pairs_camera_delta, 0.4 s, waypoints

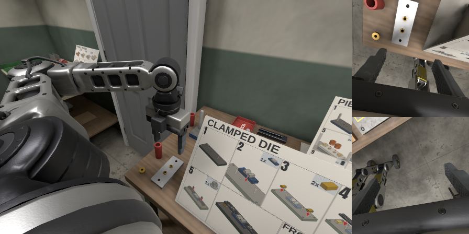R 493 289 -144, 0 81 58, 62 46 -64, 110. L -22 77 452, 0 81 58, 82 33 -47, 78. Base. Head 52 36. Camera 520, 0 -81 -58

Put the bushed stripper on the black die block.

R: position x=+0 y=+0 z=+0 | L: position x=-37 y=+92 z=+62 rotation rx=-0.2 ry=+1.4 rz=+1.2 | head pan=-0.1 tilt=+0.0
